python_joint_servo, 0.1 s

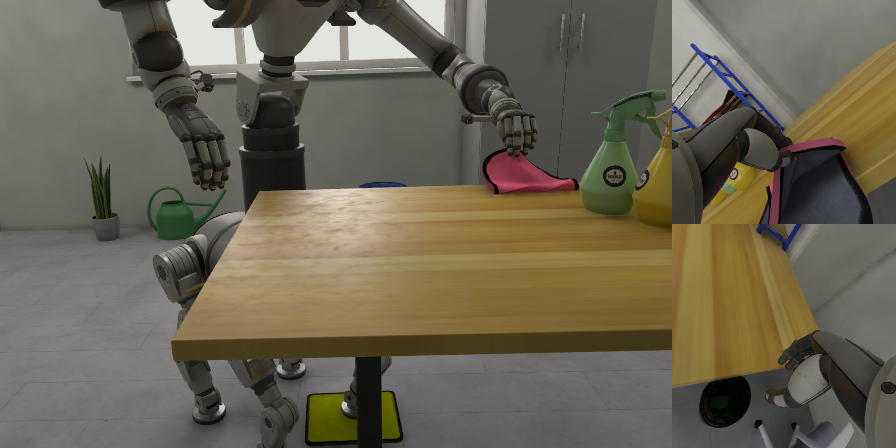R joints -15 132 -36 127 138 28 -17, 424 -424 846, -6 0 -100, 100 0 -6, 36, tips 13 15 105, 18 64 106, 3 64 105, -11 65 102, -23 66 92. L joints 37 55 -45 104 120 -9 -70, 602 158 819, 43 -44 -79, -55 56 -62, 0, tips 14 -32 105, 19 -41 105, 6 -40 106, -10 -38 102, -23 -40 92. Torso joints 195. Camera 1168 -868 1030, -69 66 -30, 70 72 -3
right.servo_j([-0.259, 2.310, -0.626, 2.221, 2.407, 0.493, -0.288])
right.gripper.move(0.036)
right.move_thumb(0.013, 0.015, 0.105)
right.move_index(0.018, 0.064, 0.106)
right.move_middle(0.003, 0.064, 0.105)
right.move_ring(-0.011, 0.065, 0.102)
right.move_little(-0.023, 0.066, 0.092)
left.servo_j([0.639, 0.969, -0.785, 1.813, 2.088, -0.156, -1.223])
left.gripper.move(0.000)
left.move_thumb(0.014, -0.032, 0.105)
left.move_index(0.019, -0.041, 0.105)
left.move_middle(0.006, -0.040, 0.106)
left.move_ring(-0.010, -0.038, 0.102)
left.move_little(-0.023, -0.040, 0.092)
torso.move(0.195)

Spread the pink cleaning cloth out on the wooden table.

right.gripper.move(0.037)
right.move_thumb(0.013, 0.014, 0.105)
right.move_index(0.018, 0.063, 0.105)
left.servo_j([0.883, 1.023, -1.069, 1.819, 2.017, -0.083, -1.047])
left.move_thumb(0.016, -0.056, 0.094)
left.move_index(0.016, -0.027, 0.099)
left.move_middle(0.004, -0.032, 0.102)
left.move_ring(-0.010, -0.039, 0.102)
left.move_little(-0.023, -0.041, 0.092)
